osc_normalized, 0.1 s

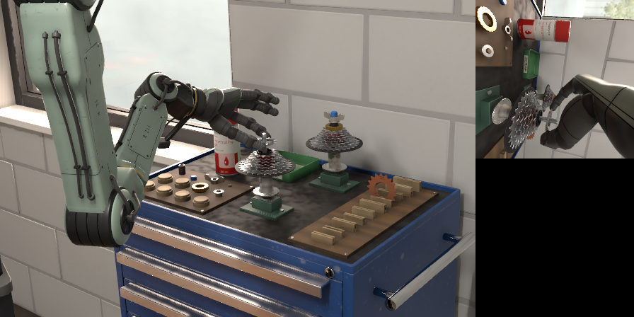R 551 270 160, 68 -51 -53, 65 75 11, 89, tips 18 10 149, 26 76 149, 5 161 140, -20 161 128. Base. Camera -190 -1109 656, 42 85 -33, 89 -46 -5

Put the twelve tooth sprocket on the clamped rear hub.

[0.001, 0.005, -0.028, 0.000, 0.000, 0.000, -0.28, 0.000, 0.000, 0.000, 0.000, 0.000, 0.000, 0.000, 0.000, 0.000, 0.000, 0.000, 0.000, 0.000, 0.000, 0.000]
